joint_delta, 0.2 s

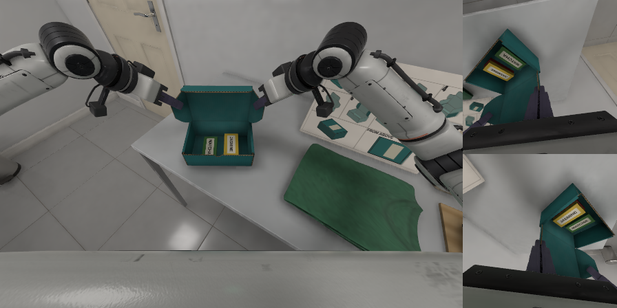R joints 64 36 -53 111 56 -83 30, 558 -87 181, 53 33 -78, -53 85 -1, 2. L joints 79 56 -71 112 72 -66 25, 560 172 182, 53 -33 -78, 53 85 1, 2. Torso joints 331. Base. Head 0 54. Camera 143 0 490, 58 0 -81, 0 -100 0

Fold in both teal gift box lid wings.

R507433451540357396726498 L481438499571326383786499 T502 B500500500 E499500
